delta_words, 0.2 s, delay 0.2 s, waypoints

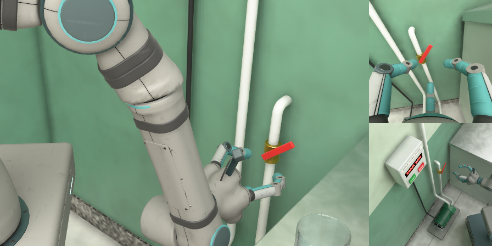R 166 666 873, 63 21 75, 45 68 -57, 75, tips 0 -47 179, 41 24 178, -41 24 179. Camera 1431, 1 53 85, 100 -2 0

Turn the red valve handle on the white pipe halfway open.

done
